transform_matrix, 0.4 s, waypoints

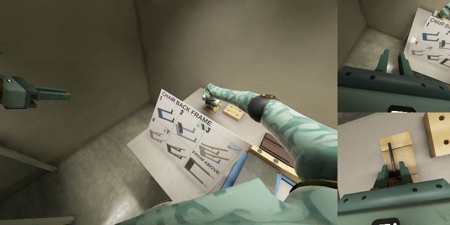R 620 -462 27, 28 -42 -87, -85 -53 -2, 28. L 502 252 362, 52 -55 -65, -74 -67 -2, 24. Base. Head -14 49. Camera 130 -19 606, 64 -16 -75, -25 -97 0
right matrix: 0.447 -0.851 0.276 0.620 -0.743 -0.525 -0.416 -0.462 0.499 -0.019 -0.866 0.027; gripper: 0.028
left matrix: 0.425 -0.742 0.518 0.502 -0.497 -0.670 -0.552 0.252 0.757 -0.022 -0.653 0.362; gripper: 0.024
base: 0.000 0.000 0.000
head: -0.248 0.851

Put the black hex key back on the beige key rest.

right matrix: 0.447 -0.851 0.275 0.612 -0.743 -0.525 -0.416 -0.452 0.499 -0.019 -0.867 0.089
left matrix: 0.425 -0.742 0.518 0.502 -0.497 -0.670 -0.552 0.252 0.757 -0.023 -0.653 0.362
head: -0.249 0.851
